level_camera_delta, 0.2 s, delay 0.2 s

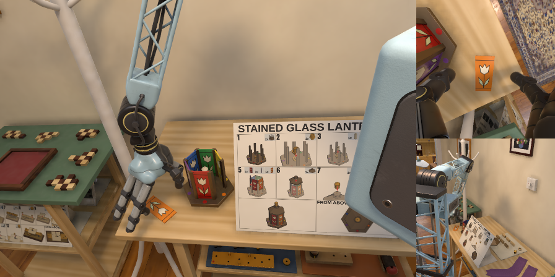R -213 594 540, -3 100 -3, -67 -4 -74, 101, tips 0 -68 176, 30 125 157, 0 57 178, -30 125 157. Camera 680, -8 60 80, 99 13 0

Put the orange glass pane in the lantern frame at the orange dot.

R500540499500500500470t500514500i500500500m500482488r500499500
